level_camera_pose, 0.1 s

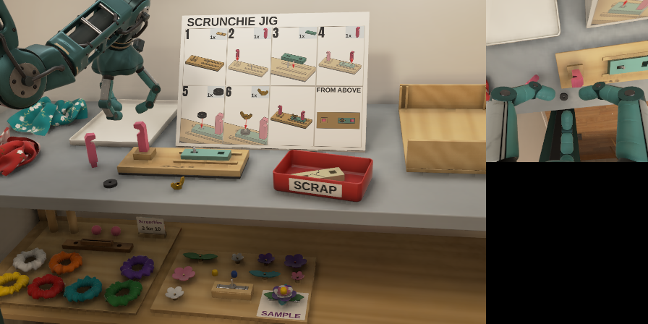R -265 420 1132, 0 100 0, 66 0 -75, 41, tips 0 -29 136, 25 14 137, -25 14 136. Camera 541, -3 43 90, 100 6 0
R434605533500600500566500425041t500500500i500500500m500500500

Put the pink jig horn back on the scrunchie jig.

R425605535500600501571500429041t500501500
